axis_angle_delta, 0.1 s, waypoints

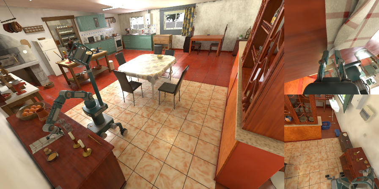R 513 219 23, -31 -23 -92, 0 -97 24, 16. Base. Camera 614 1484 1000, -64 -53 -56, -58 81 -10

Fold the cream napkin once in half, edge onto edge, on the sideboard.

position: 0.2 0.1 0.4; rotation: 0.94 -0.19 0.27 1.0
